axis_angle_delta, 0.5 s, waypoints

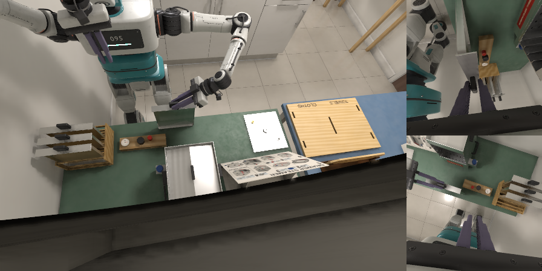R 302 -20 501, 8 4 -100, 15 -99 -3, 12. L 370 202 255, -1 -80 -60, 100 -2 1, 21. Base. Camera 868 191 1056, -37 14 -92, 17 98 8

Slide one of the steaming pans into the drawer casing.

right position: 0.0 0.0 0.0
left position: 0.0 0.1 -0.2; rotation: -1.00 0.05 0.01 6.6
base: 0.0 0.0 0.0
